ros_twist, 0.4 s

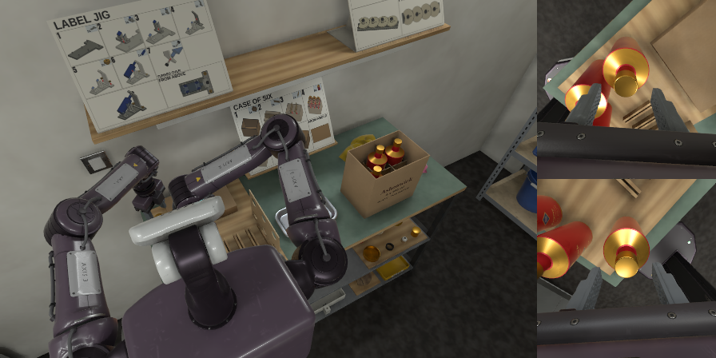R 422 -40 279, 0 0 -100, -71 -70 0, 61. L 622 57 279, 0 0 -100, 71 -71 0, 60. Base. Camera -186 -4 1214, 61 -28 -75, -46 -89 -4

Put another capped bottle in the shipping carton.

right_twist: {linear: {x: -0.001, y: 0.000, z: -0.019}, angular: {x: 0.00, y: 0.00, z: 0.00}}
right_gripper: {position: 0.061}
left_twist: {linear: {x: 0.000, y: 0.001, z: -0.019}, angular: {x: 0.00, y: 0.00, z: -0.02}}
left_gripper: {position: 0.060}
cmd_vel: {linear: {x: 0.000, y: 0.000}, angular: {z: 0.000}}
